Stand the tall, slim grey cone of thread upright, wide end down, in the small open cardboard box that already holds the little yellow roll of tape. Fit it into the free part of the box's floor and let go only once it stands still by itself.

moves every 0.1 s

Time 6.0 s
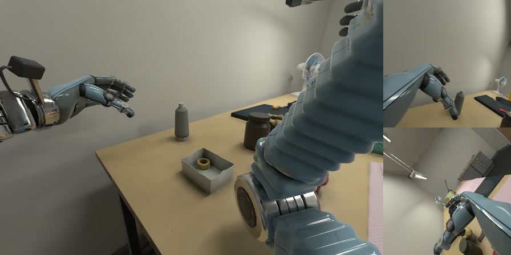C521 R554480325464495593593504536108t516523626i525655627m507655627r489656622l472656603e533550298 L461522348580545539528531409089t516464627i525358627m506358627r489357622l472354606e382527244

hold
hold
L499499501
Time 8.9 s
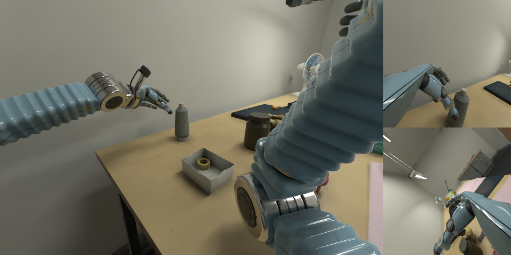C521 R555480325464495593593504536108t516523626i525655627m507655627r489656622l472656603e533550298 L478536394574561528527512404089t516464627i525358627m506358627r489357622l472355606e409530287

L518517507t500497501i500504501m500502500l500506500
L522520509t500496500i500506500m500505500r500505500
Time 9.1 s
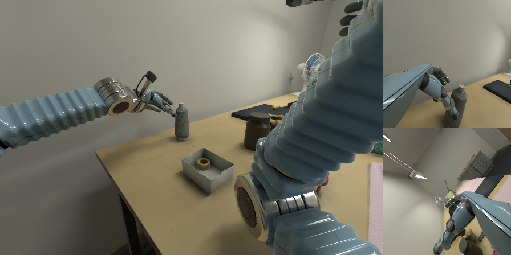C521 R555480325464495593593504536108t516523626i525655627m507655627r489656622l472656603e533550298 L482540396574561528527511404087t516463627i525360627m506359627r489363622l472360607e411532289

L521519508t500496500r500505500l500504500
L518516506t500497500i500504500m500505500r500505500l500504500
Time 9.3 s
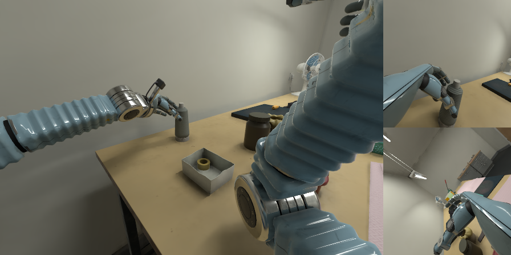C521 R555480325464495593593504536108t516523626i525655627m507655627r489656622l472656603e533550298 L486544398574561528527511404080t516460627i525365627m506363627r489365622l472362607e414534292

L513512504t500495500i500505500m500505500r500505500l500504500
L509508503t500495500i500505500m500505500r500505500l500504499
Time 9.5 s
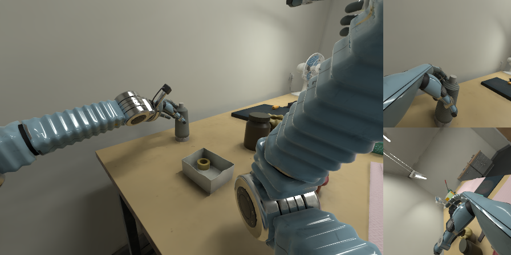C521 R555480325464495593593504536108t516523626i525655627m507655627r489656622l472656603e533550298 L490547399574561528527511404076t516458627i525367627m506366627r489368622l472365607e417536293

L505504502t500495500i500505500m500505500r500505500l500504499
L502501500t500495500i500505500m500505500r500505500l500504500
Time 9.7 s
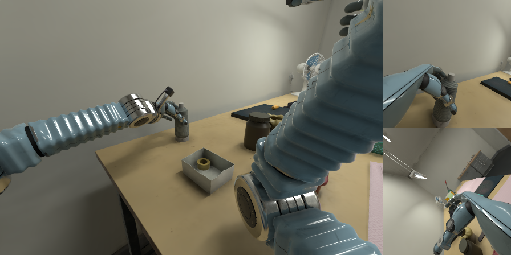C521 R555480325464495593593504536108t516523626i525655627m507655627r489656622l472656603e533550298 L491549400574561528527511404068t516454628i525370627m506369627r489371622l473368606e418537294

Lt500495500i500505500m500505500r500505500l500505500
Lt500495500i500505500m500505500r500505500l500505500
